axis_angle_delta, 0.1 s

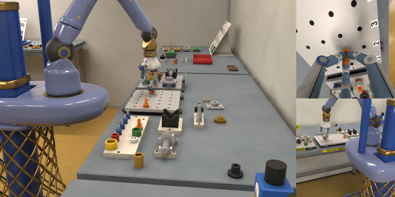R 389 255 46, 4 2 -100, -64 76 -2, 6, tips 0 -8 147, 10 6 146, -11 7 147. Base. Camera 578 -1182 446, -14 94 -30, 99 14 -1

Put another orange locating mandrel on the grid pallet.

position: 0.0 0.0 -0.4; gripper: 0.0; thumb: -0.2 1.1 -0.6; index: -1.4 -0.7 -0.9; middle: 1.7 -1.0 -1.0
base: 0.0 0.0 0.0
